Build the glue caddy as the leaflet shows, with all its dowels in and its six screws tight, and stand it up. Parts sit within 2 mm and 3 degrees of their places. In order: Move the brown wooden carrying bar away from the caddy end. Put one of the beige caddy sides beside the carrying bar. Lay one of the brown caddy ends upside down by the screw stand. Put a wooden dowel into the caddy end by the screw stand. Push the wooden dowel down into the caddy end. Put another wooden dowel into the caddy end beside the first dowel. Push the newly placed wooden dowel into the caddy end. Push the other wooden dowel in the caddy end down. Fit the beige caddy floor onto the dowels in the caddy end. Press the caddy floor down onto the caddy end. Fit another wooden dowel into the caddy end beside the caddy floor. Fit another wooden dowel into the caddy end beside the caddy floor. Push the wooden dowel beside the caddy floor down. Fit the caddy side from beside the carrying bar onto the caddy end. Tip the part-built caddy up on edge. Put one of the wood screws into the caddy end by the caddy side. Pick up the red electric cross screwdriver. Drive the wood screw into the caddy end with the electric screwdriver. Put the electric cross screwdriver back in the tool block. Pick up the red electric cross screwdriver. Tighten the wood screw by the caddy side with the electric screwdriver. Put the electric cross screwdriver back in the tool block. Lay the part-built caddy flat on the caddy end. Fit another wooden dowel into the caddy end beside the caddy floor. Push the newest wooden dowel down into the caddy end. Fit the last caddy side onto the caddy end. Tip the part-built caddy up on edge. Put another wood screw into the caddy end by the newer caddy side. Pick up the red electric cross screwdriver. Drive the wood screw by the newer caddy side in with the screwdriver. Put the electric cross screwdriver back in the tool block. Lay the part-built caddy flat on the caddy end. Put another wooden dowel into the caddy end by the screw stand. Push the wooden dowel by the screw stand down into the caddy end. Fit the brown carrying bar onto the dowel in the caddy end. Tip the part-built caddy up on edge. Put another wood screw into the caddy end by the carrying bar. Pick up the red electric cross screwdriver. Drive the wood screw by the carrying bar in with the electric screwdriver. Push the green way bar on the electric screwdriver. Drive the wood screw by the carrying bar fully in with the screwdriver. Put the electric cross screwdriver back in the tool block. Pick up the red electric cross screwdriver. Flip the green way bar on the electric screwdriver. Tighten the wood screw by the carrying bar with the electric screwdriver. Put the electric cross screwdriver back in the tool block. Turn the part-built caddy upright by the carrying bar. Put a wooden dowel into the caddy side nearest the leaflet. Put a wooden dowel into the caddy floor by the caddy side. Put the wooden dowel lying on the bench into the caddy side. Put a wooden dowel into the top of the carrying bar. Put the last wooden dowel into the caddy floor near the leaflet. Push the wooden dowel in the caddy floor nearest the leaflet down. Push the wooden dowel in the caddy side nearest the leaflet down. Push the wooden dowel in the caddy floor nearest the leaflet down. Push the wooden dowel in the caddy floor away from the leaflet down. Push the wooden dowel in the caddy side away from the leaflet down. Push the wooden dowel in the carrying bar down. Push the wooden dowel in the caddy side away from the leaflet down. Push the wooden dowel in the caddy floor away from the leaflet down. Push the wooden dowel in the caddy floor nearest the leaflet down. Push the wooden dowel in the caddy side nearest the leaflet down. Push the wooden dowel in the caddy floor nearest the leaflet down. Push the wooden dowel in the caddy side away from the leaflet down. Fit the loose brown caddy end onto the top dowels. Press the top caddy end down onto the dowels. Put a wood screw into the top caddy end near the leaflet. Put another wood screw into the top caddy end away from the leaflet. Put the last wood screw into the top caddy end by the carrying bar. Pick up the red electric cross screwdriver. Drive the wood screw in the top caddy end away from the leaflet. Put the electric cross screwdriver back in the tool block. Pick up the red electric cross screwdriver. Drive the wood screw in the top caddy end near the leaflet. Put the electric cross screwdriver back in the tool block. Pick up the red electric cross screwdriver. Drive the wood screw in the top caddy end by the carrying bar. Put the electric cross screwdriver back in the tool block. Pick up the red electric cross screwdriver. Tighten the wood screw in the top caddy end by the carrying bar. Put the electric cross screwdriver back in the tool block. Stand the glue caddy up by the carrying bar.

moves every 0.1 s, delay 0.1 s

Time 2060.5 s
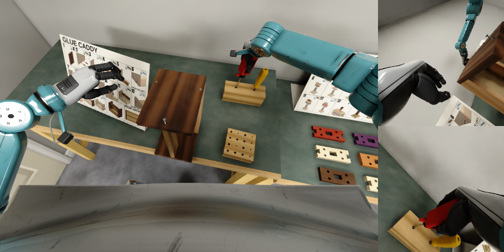C564 R560617384506600507513492599032t497519622i522562625m505570627e596556298 L451585330542565563438572468021t515471624i521436626m504435625e397592229 E500562

R500504500t521543486i498478490m500481492
R500510500t520539489i498481492m500483493
R500513500t519537491i498482493m500484494
R499513500t517535491m500485494
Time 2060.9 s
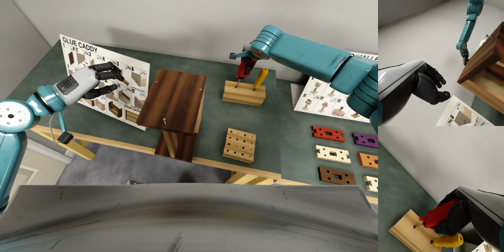C563 R560620384506600507513493599033t500518622i521564625m505570627e595557298 L451585330542565563438572468021t515471624i521436626m504435625e397592229 E500562

R500515501t516533492i499482494e496504500
R501516501t514532493i499482494m500486495
R502513501t513531493i499482494
R502513500t512531493i499483494
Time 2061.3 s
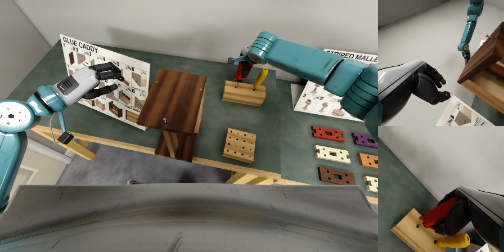C562 R555625382506600507514493599034t501518623i522565626m505570627e588560296 L446587329543565563438572468021t515471624i521436626m504435625e392593228 E500562

R503512500
R503510500t511530494
hold
hold
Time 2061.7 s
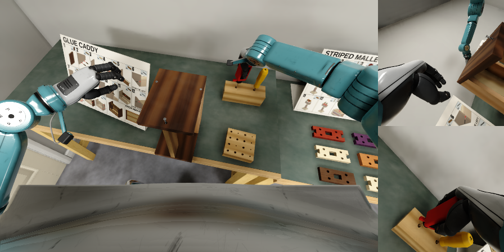C562 R555627382506600507514492599034t501518622i523564625m505570627e588561296 L446587330543565563438572468021t515471624i521436626m504435625e392593228 E500562

R503505500
R503504500500500501500t508522496i498488496m500490496
R503503500t502508500i499496499m500497499
Rt500499500i500501500m500501500
Rt500499500m500501500
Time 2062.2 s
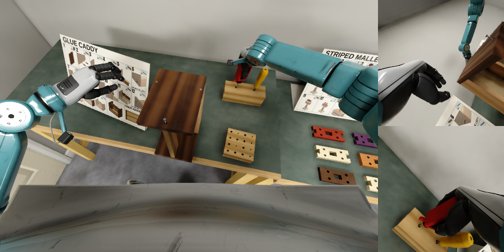C562 R555626382505600507513492599036t501517622i522565626m505571627e588560296 L446587329543565563438572468021t515471624i521436626m504435625e392593228 E500562

Rt501499500i500502500m500502500
Rt501498500i500502500m500502500
Rt503496500i500507500m500506499
Rt509498502i499508500m499504499
